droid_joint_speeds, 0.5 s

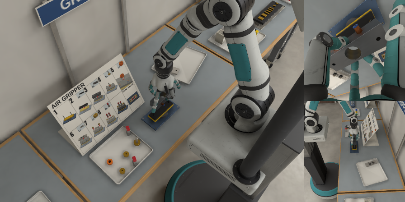R joints -4 21 133 -1 26 5, 438 26 151, 0 -1 -100, 100 0 0, 41, tips 0 -31 147, 98 -32 142, 15 22 146, -15 23 145, -89 -29 145. Torso joints 830. Base. Camera -55 656 1217, 38 -43 -81, -74 -67 1

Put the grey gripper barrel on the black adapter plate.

[-0.04, 0.02, 0.01, 0.00, -0.04, 0.05, 0.83, 0.000, 0.000, 0.000, 0.000, 0.000, 0.000, 0.000, 0.000, 0.000, -0.003, -0.001, 0.000, 0.000, 0.000, 0.000, 0.000, 0.000, 0.000, 0.000]
